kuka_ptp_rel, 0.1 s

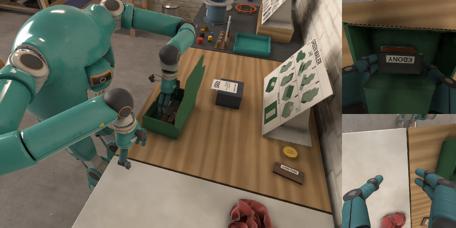R joints 74 83 -44 121 100 -89 -35, 415 -255 142, -1 14 -99, -3 99 14, 69, tips 0 -44 146, 12 42 147, -12 42 147. L joints 89 43 -61 114 82 -99 -3, 406 54 83, -1 1 -100, 2 100 1, 96, tips 0 59 145, 12 -54 147, -12 -54 147. Torso joints 432. Base. Camera 678 -629 742, -26 67 -70, 93 37 1

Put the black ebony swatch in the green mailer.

R: PTP_REL {A1 -0.04, A2 0.04, A3 0.01, A4 -0.02, A5 0.01, A6 0.03, A7 -0.06}
R: GRIP(69.9)
L: PTP_REL {A1 -0.92, A2 -0.48, A3 -0.83, A4 -0.48, A5 -1.40, A6 0.79, A7 -0.29}
L: GRIP(80.7)
